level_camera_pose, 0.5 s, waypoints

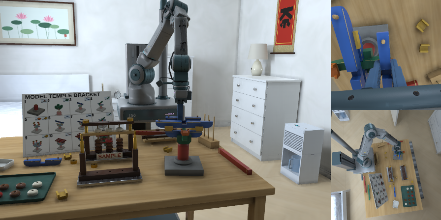R 64 258 1113, 0 100 0, 0 0 100, 17. Base. Camera 1217, 0 20 98, 100 -1 0
R516565528500600500500500600017 B500500500

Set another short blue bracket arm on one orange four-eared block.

R516565528500600500500500600031
